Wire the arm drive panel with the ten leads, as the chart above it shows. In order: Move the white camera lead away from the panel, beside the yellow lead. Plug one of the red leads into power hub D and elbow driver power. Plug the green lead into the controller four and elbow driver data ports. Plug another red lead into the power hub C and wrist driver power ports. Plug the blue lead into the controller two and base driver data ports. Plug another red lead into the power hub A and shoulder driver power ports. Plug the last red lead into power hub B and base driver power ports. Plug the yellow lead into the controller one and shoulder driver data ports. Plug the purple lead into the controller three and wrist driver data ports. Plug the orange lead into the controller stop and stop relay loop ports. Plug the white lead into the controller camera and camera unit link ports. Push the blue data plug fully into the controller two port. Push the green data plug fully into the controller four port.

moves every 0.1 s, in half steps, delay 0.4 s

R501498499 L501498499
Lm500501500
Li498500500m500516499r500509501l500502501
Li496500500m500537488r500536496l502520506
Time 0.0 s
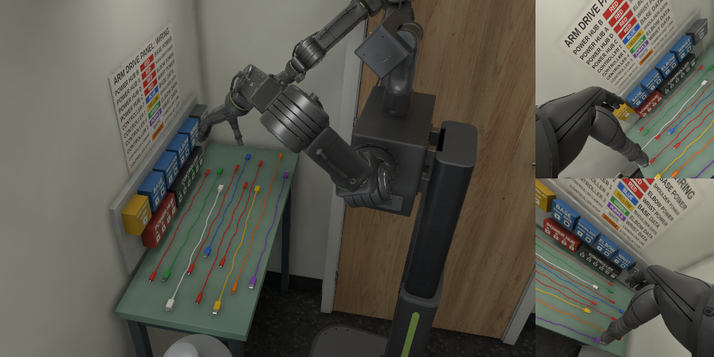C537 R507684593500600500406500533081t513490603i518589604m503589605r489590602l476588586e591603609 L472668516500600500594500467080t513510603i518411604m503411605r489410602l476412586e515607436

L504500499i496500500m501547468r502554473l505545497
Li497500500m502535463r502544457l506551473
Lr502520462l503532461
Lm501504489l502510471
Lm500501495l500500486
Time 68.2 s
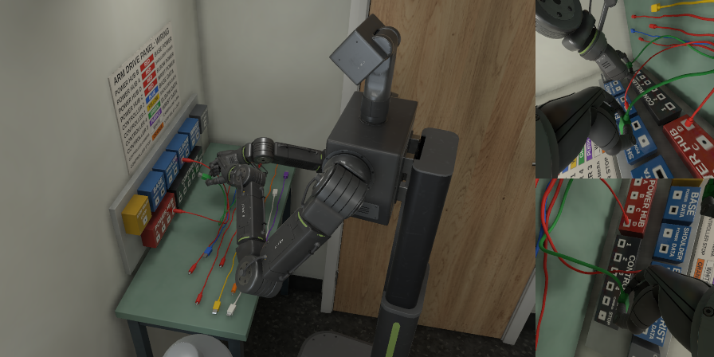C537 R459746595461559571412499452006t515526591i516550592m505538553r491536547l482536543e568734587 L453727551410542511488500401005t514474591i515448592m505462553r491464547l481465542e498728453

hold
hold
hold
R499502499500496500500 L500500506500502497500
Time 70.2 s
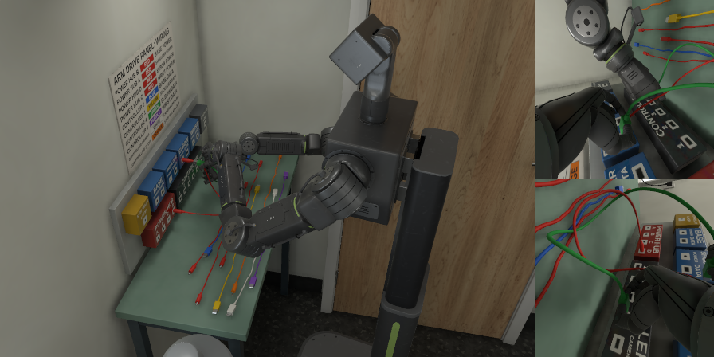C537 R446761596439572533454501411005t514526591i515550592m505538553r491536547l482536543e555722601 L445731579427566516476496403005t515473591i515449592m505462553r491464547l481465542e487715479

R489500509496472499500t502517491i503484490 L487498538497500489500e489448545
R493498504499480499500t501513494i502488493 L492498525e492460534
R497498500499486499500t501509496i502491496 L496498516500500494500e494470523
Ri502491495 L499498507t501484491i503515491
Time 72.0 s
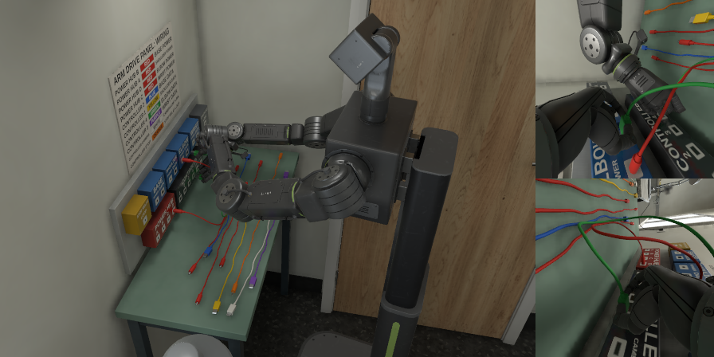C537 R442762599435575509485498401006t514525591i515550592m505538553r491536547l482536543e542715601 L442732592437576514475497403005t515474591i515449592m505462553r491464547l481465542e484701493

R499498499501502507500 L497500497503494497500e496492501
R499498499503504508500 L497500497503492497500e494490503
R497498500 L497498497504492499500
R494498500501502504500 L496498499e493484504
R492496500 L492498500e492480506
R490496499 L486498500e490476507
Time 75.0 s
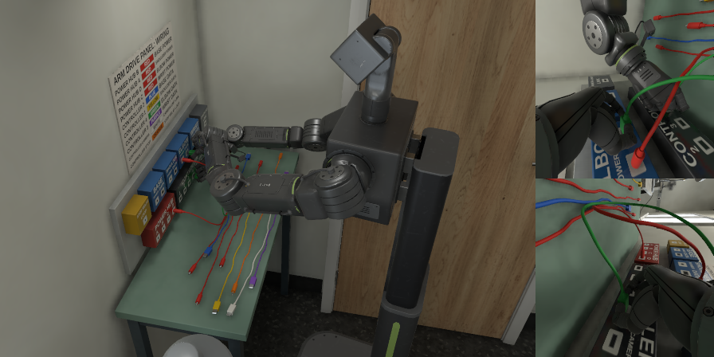C537 R437762600426567512482499402006t516526591i515550592m505538553r491536547l482536543e540716598 L437732594429569514479498402005t516473591i515449592m505462553r491464547l482465543e479694493

R477500503t500524485i505478483 L476502499
R479500504500500500500 L475502500
R480500503 L475502500
R486500500
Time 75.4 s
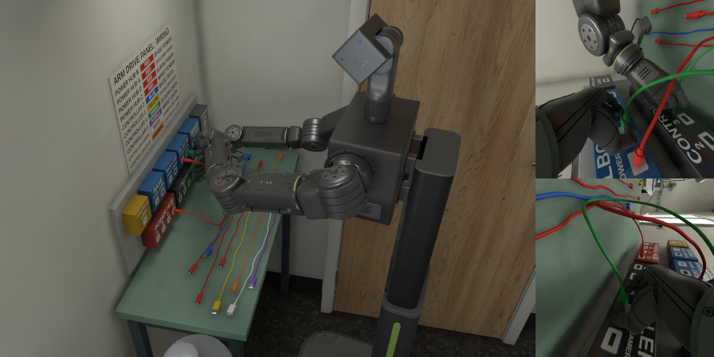C537 R436762600426566512483499402005t517526591i515551592m505538553r491536547l482536543e539715597 L436732594426565516478498403005t516473591i515449592m505462553r492463547l482465543e479692493

R489500500 L479502499500500500500
L482504499
R490500499 L484504499
L487504499
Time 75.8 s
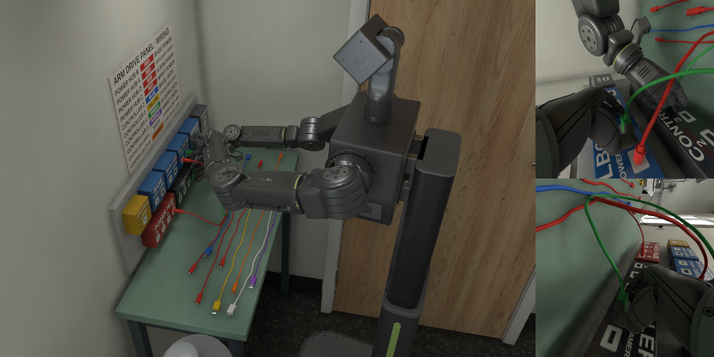C537 R435762601426566512483499401006t518526591i515551592m505538553r491536547l482536543e536714596 L435732594426565516477498403005t517473591i515449592m505462553r492463547l482465543e479690494

hold
hold
L489504497
R494500497 L493504496
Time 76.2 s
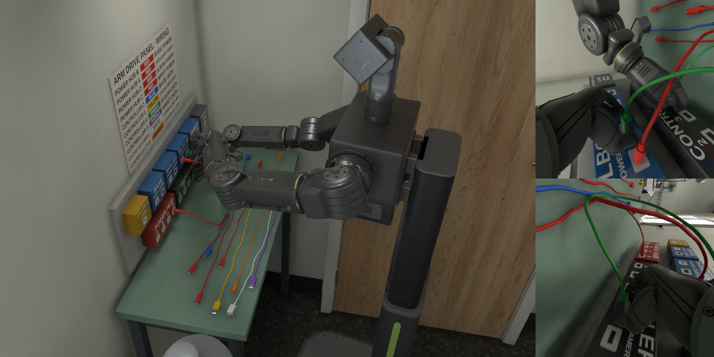C537 R435762601426566512483499401006t518526591i515550592m505538553r491536547l482536543e536714597 L434732594426565516477498403005t518473591i515449592m505462553r492463547l482465543e479690494

R500500497t500519490i504482489 L497504494t500482490i503517489
Rt500507497i501493497 L499504496t500493497i501507497
R500500497t500499500i500501500 L500502494t500501500i500500501
R500498497t500499500 Lt500502500i500499500
Rt500498500i500503500 L499498496t501503500i500498500
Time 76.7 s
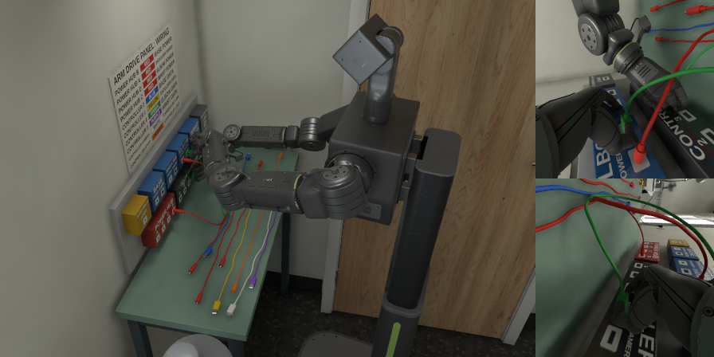C537 R435762601426566512483499401006t517526591i515550592m505538553r491536547l482536543e537714597 L434732594426565516477498403005t518473591i515449592m505462553r492463547l482465543e478690494

R501492496t500497500i500503500 L500494497i500498499
R504486496t500497500 L503488494t501503501i500498500
R513480496501504501500 L507480490t500503501
R521476493503508500500t499501500i500501500m500499504r500500502l500500502 L513472484503500500500
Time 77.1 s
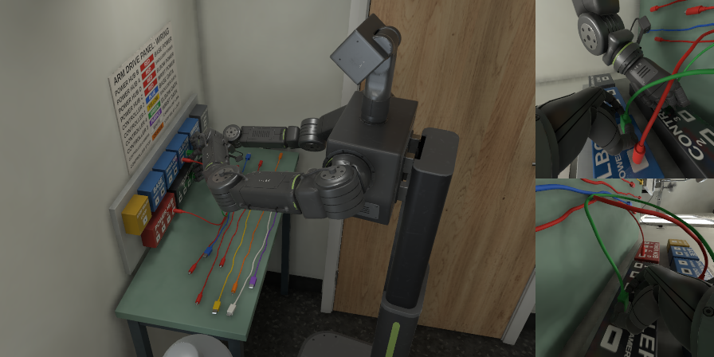C537 R435762601426566512483499401008t518524591i515552592m505538553r491536547l482536543e538715597 L434732594426565516477498403007t517474590i515447592m505462553r492463547l482465543e478691493

R534468491503514500500t498502500m500500505r500498505l500498504 L521464473
R545462489501522499500t498502500m500500505r500497504l501498505 L528458460t499500500
R555460487501532499500t498502500m500500505r500498504l500499503 L530462433t499499500m500501503r500500501l500501501
R562460483500538497500t499501500m500499504r500501503 L528470409501500499500t498499500m500500505r500502505l500502504
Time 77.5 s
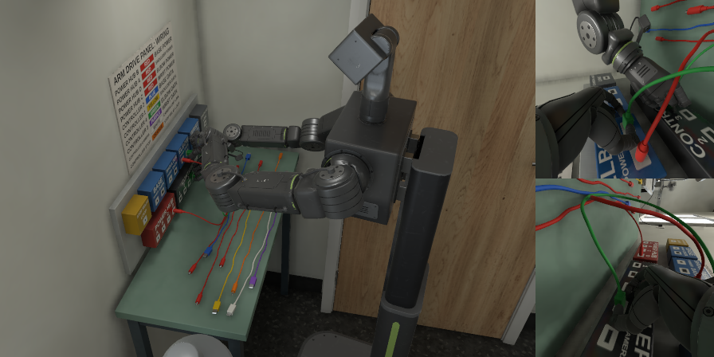C537 R435760601426566513482499402012t518521591i515554592m505538553r491536547l482536543e540716598 L434731593426565516477498403010t518477591i515445592m505462553r492463547l482465543e478690492

R565460480499544499500r500501503l500500501 L531480390501498499500t498499500i499500500m500500505r500501503l500501503
R568460477497546497500m500500502r500500502l500500501 L537486381500492497500m500500505r500502505
R565460477496550499500 L549492380500486497500t498500500m500500504r500500503l501501503e489518395
R561462479497550500500l500500501 L561498383499478496500m500500504e497520409
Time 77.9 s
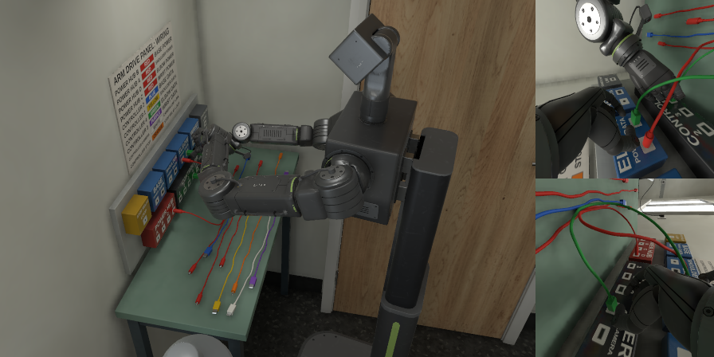C537 R444754600430567526467501406009t515524591i515555592m505537561r491534553l481534547e554719605 L439724585426565517477499403010t517477591i515445592m505463556r492464548l482466544e473690481

R554466483497552500500r500500501 L568502387499474496500m500500502r500500502
R548470486500554500500l501500501 L568508387500470494500l500500502
R544474484500554500500 L549522388499466496500
R542476486500554500500 L527536388499460496500r500501501
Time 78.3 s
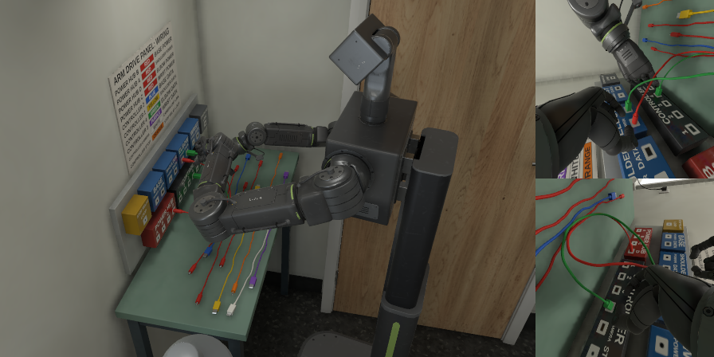C537 R453749597438568539447501415009t515524591i515555592m505536562r492534555l481534548e563721606 L444723569426566514481500402010t515477591i514445592m505463561r492465553l482467547e470693468

R541476487500554500500l500499500 L507550391499456499500
R541478496500554500500 L494558393499454499500
R537490531500550500500 L489562395500452500500e527532448
R531500568501546499500l500500501 L486562395500454500500
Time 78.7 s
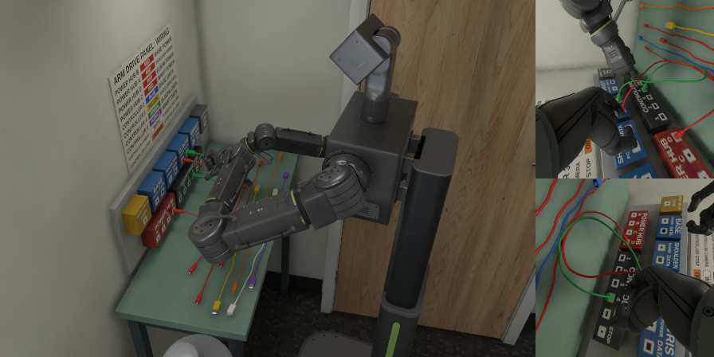C537 R461745595451568554426500433009t515524591i515555592m505537562r492534556l482534549e570728598 L453724551426568503497501400010t514477591i514445592m505463562r492466555l482467550e472697455

R524510589501536499500 L489552412500460500500e534536458
R519512589501528499500 L493544431500466500500e578592467
R516514581501522499500 L494536441499472501500e612624481
R514512582501520499500 L491538438497472500500e623624487
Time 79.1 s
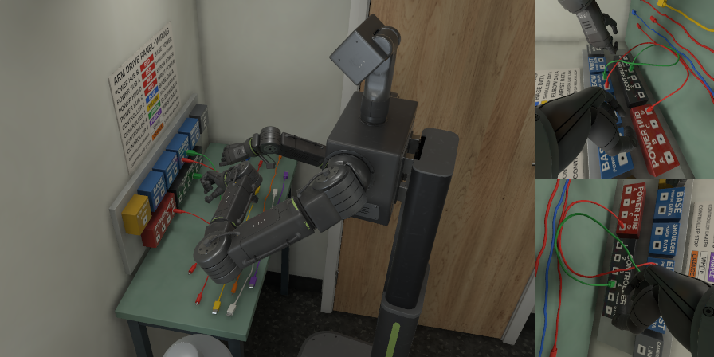C537 R467742597467568565410499456009t515524591i515555592m505537562r492534556l482533549e571734588 L452733534428568485521501402010t514477591i514445592m505463562r492466555l482467550e476703445

R516514598500522500500 L487548422497466500500e615598484
R513522615500526500500 L481562417497460500500e602574489
R507544617500528500500 L474580429499456501500e593566508
R500566607501528501500 L470594448497454503500e591562534
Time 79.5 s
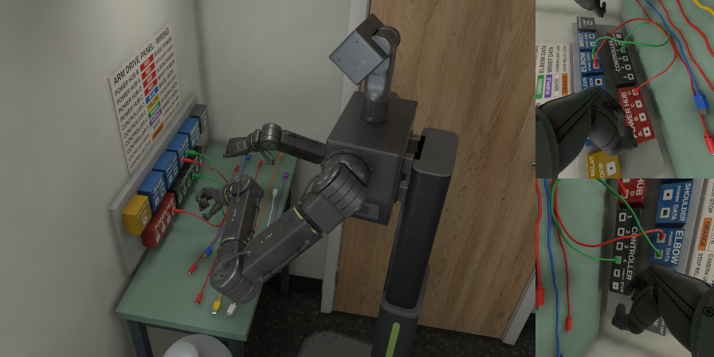C537 R471744613480568570404500472009t515524591i515555592m505537562r492534556l482533550e573734589 L451741522433569472540501408010t514477591i514445592m505463562r492466555l482467550e490719438

R490588581501524501500 L469598466497456503500e585558556
R483598557500520500500 L472594477499460501500e579550568
R480592534500516500500 L476582482499466501500e567540566
R482576521500512500500 L483568486500472500500e555530561
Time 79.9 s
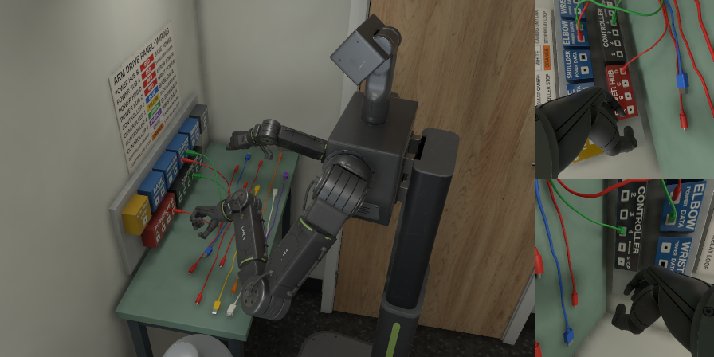C537 R472748628488568572401500484009t515524591i515555592m505537562r492534556l482533550e572733592 L448749511440569460556501417010t514477591i514445592m505463562r492466555l482467550e502727437

R486556511 L489550489500480500500e540520548
R492536506 L493534493e528512537
R497520503500502500500 L499518496499494501500
hold
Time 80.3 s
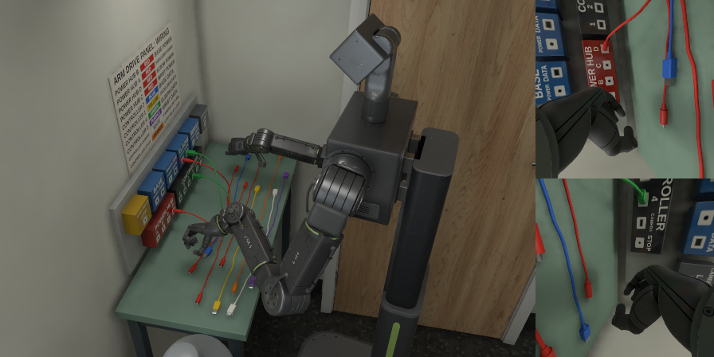C537 R470763638497568573400500495009t515524591i515555592m505537562r492534556l482533550e567733589 L443763507450568447573500431010t514477591i514445592m505463562r492466555l482467550e514736446

L501502499
hold
hold
hold
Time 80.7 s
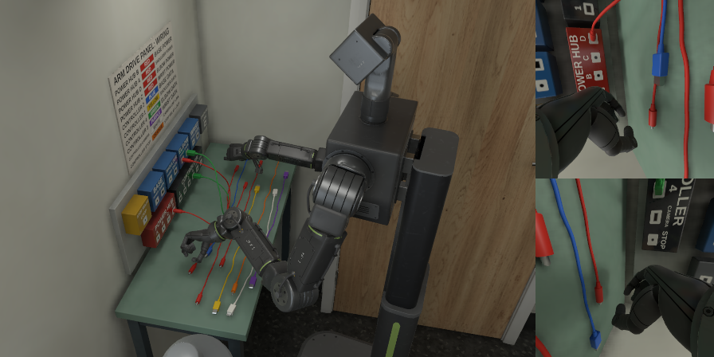C537 R469769640498568573400500498009t515524591i515555592m505537562r492534556l482533550e563733587 L442769506454568443577500437010t514477591i514445592m505463562r492466555l482467550e519738452

hold
hold
L501500501
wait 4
R500510497 L504510499501502499500
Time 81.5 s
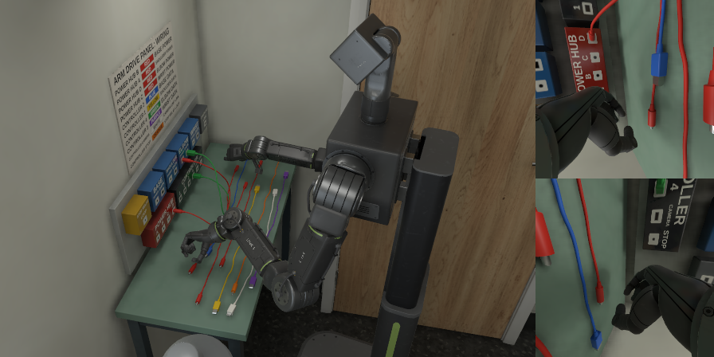C537 R469769640499568573400500498009t515524591i515555592m505537562r492534556l482533550e563733587 L442769506453568443578500437010t514477591i514445592m505463562r492466555l482467550e520738452

R499522496 L508524497501506499500
R497538494503500500500 L511540497501510499500
R499546493 L511548497501514499500
R499546493 L508548497
R501540496 L506542497
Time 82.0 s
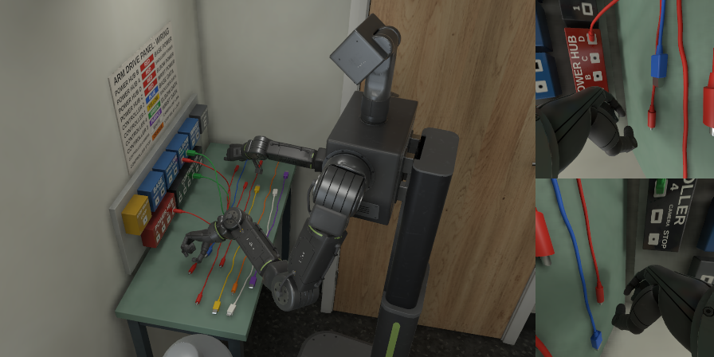C537 R469769640499568573400500498009t515524591i515555592m505537562r492534556l482533550e563733587 L442769507453568443577500437010t514477591i514445592m505463562r492466555l482467550e520738453

R500530497 L504532499
R501522499 L503522500500502500500
hold
Rt500503500i500497500 Lt500497500i500503500
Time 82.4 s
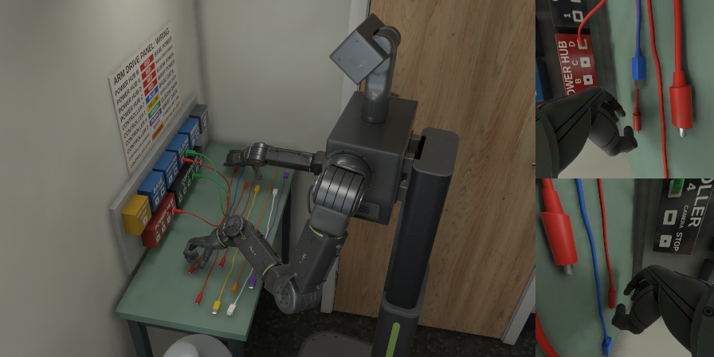C537 R468776639499568574400500498009t515524591i515555592m505537562r492534556l482533550e561734585 L443776506451569446574500432010t514477591i514445592m505463562r492466555l482467550e521739450

R503502497t500505500i500495500 L503502500t501495500i501505500
R501502496i500495500 L504502501i501506500
Ri500495500 Li501506500
Rt500498499i500498499 Lt500503499i500501499
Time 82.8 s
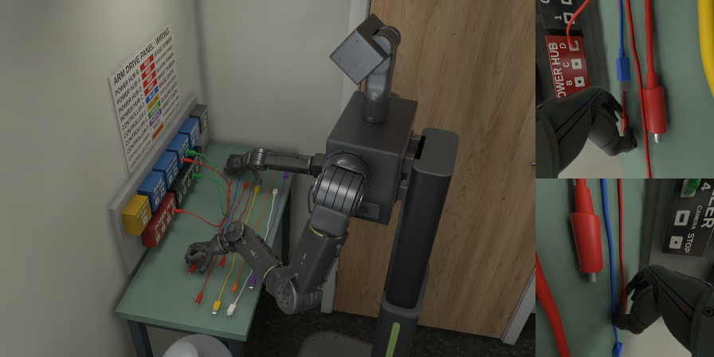C537 R468780639499568574400500498009t515524591i515555592m505537562r492534556l482533550e560734583 L443780506450569447573500431010t514477591i514445592m505463562r492466555l482467550e522739451

Rt501501498i501495497m500500499r500500499l501500499 Lt501499498i501504497
R503500497t501505496i502493495m500500497r500500497l501500498 Lt501495497i502506496m500500497r500500498l500500498
R503494497t501507496i501493496 L503496500t501492497i502509496l501500498
R503486497t501508497i501493498m500500497l501500498 L503488500i501507497r500500497
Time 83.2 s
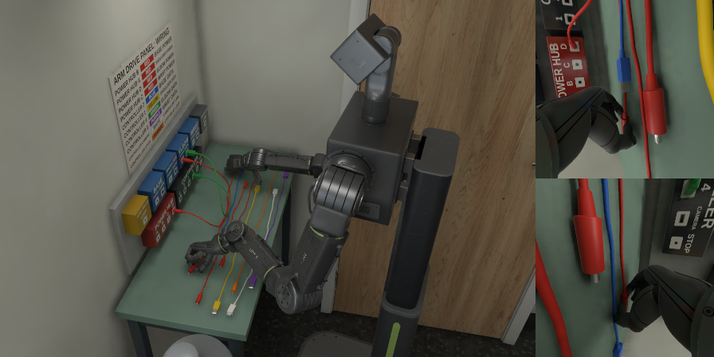C537 R468780639498567574400500498004t514527591i515551593m505537562r492534556l482533550e560734583 L443780507450569447573500431004t514473591i515448593m505463562r492466555l482467550e522739451

R501474496t501505498i500496499m500500497r500500498l501500498 L501474501t501493497m500500497l501500498
R500462494t500503499i500498500r500500498 L503462503t501495498i500504499r500500498
R500454492m500500497r500500498l500500498 L503454506t501497499i500502500m500500497r500500498l500500498
R500450489t501503499r500500498l500500498 L503450508m500500497r500500498l500500498
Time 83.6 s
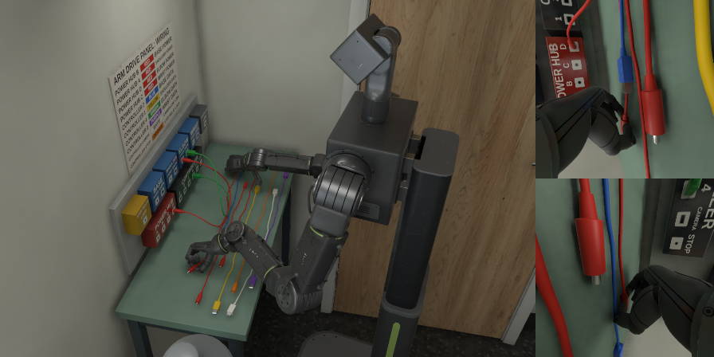C537 R468780638499568574400500498003t514527589i516549590m505537560r492534554l482533549e560734583 L443781507450569447573500431003t514473590i516451590m506463560r492466554l482467549e522739451

R499456487t501504499i501497499r500500498 L501454510r500499498
R500464489 L503464508t500496498i500504499l500499499
R500478492 L501476504
hold
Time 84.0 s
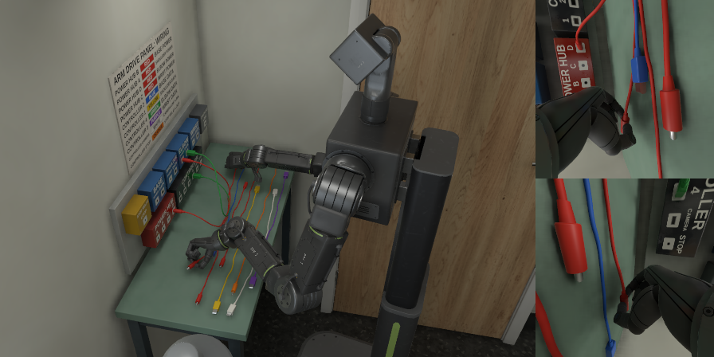C537 R468776638499568574400500498003t514527590i515549591m505537557r492534551l483533546e562734584 L444776507450569447572500431003t515473590i515451591m506463557r492467551l483467546e522739451

hold
Lr499499499l500499499
R501498499
hold
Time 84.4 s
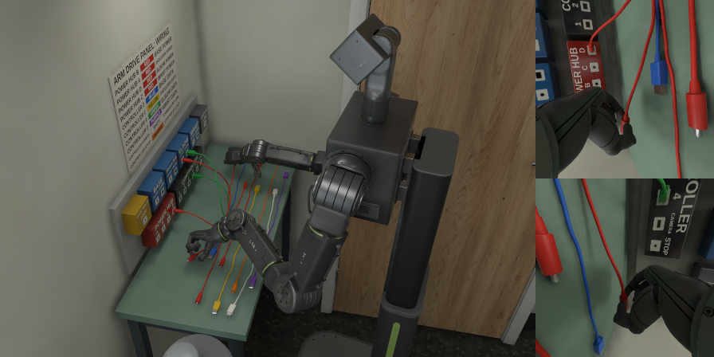C537 R468770636499568574400500498003t515527590i516549592m505537555r492534550l482533545e563734584 L444770509450569447572500431003t515473590i515451592m506463554r492466550l482467545e521739451

R501494499 L503496500
R506482494501498501500 L507484501499504501500
R511466489504496501500 L511468506497508503500e507502496
R517444480510494501500 L520448508497516506500e516504496
R523424475513492501500 L527428513497522506500e518506493
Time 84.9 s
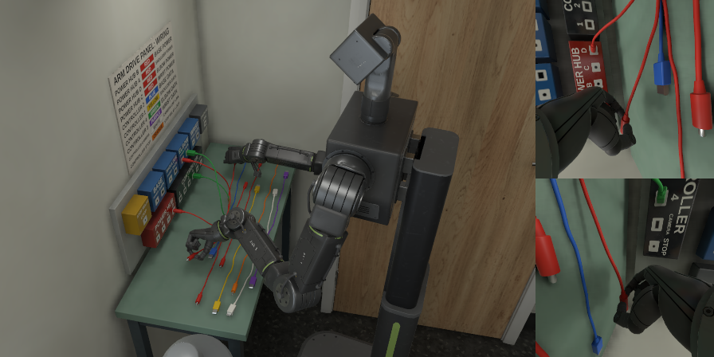C537 R468769636499568574400500498003t515527590i516549592m505537555r492534550l482533545e563734584 L444769509450569447573500431003t514473590i515451592m506463554r491465549l482465544e521739452

R527404467518488501500t501505498i500496498m500501499r500501499l500501499 L533408516496528507500e525506497
R531394463518486501500t501506498i500495498 L535394518494530508500t501495498i501504498e516504496
R530396465518486501500t501506497m500501498r500501499 L534396517493530510500t501494497i501505497m500499499r500499499e504500496
R527408467517488503500t501507496i501493497r500501499l500501499 L530408516494526508500t501493497i501506497l500500499e503502500
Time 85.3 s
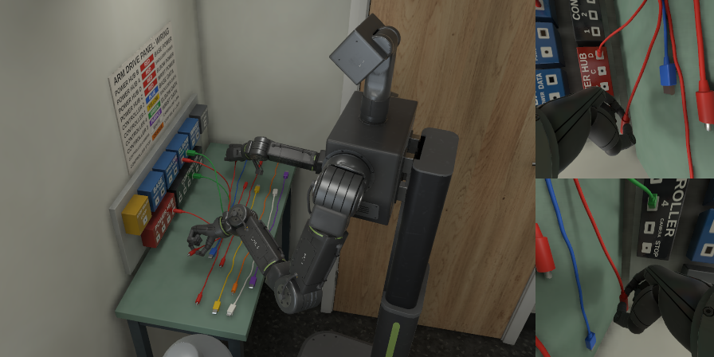C537 R469764634497566575400500496003t515527590i516549592m505537555r492534550l482533545e565735585 L445764510446567449569500427003t514473590i515451592m506463554r491465549l482465544e522739451

R520428475513492501500t501508496 L523428511494522506500t501492497i501507497e507502507
R514446480510494501500t501509496i501492496r499501499 L518448507496516504500t501491496m500500499r500500499e511504511
Rr499501499 L511468503t501492497
R506484494t501506497i501494497l500500499 Lt501495498i501504498
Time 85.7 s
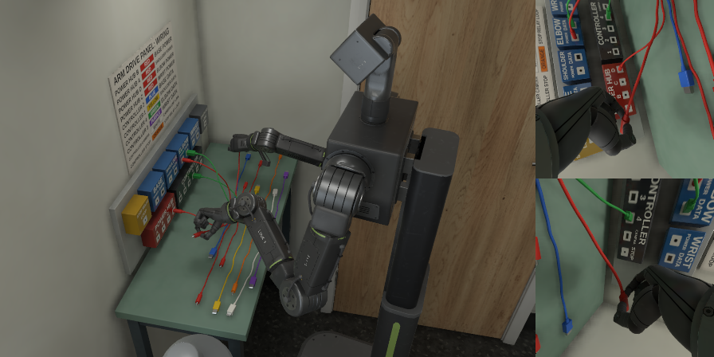C537 R473748629490558581401500488003t515528590i515549592m505538554r492535549l482534544e572735587 L450748513436563457556501417003t515473590i515452591m506462554r491464548l482465544e525740450

Rt501504498i501497499 Lt501496498
R503496497l500500501 Lm500500501r500500501l500500501
Rm500500501r500500501 L501498499t500496498
Lm500500502
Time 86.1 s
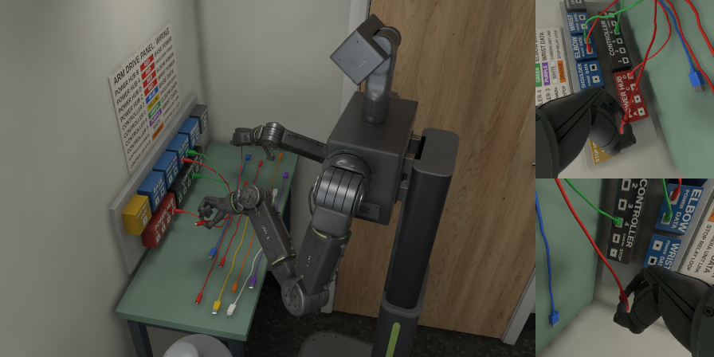C537 R475740627487554583401500485003t515528590i515549592m505538553r491536548l482535543e575734589 L453740515431561461549500413003t515473590i515452592m506462553r491464547l482465543e526740451

hold
R501498499e493506484
Re486516458
Re479526431
